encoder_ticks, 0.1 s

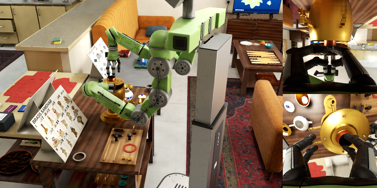R joints -13 15 82 20 117 158 21, 580 -63 310, -3 9 -100, -26 96 10, 73, tips 19 -44 146, 18 45 147, -18 45 147, -18 -43 147. L joints 12 1 25 93 110 -123 -110, 546 61 270, 23 -88 -41, 97 26 0, 0, tips 1 0 147, 18 -11 108, -18 -11 109, -18 11 109. Torso joints 741. Base. Camera -453 1331 1111, 45 -75 -49, -86 -50 -2
1900,2216,2986,2278,3377,3849,2290,73,19,-44,146,18,45,147,-18,45,147,-18,-43,147,2188,2063,2328,3111,3300,648,792,0,1,0,147,18,-11,108,-18,-11,109,-18,11,109,741,0,0,2048

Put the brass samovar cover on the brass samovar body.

1900,2214,2987,2278,3376,3849,2290,74,19,-44,146,18,46,147,-18,44,147,-18,-44,147,2188,2062,2329,3112,3301,648,793,0,-1,0,146,18,-11,108,-18,-11,109,-18,11,108,741,0,0,2048
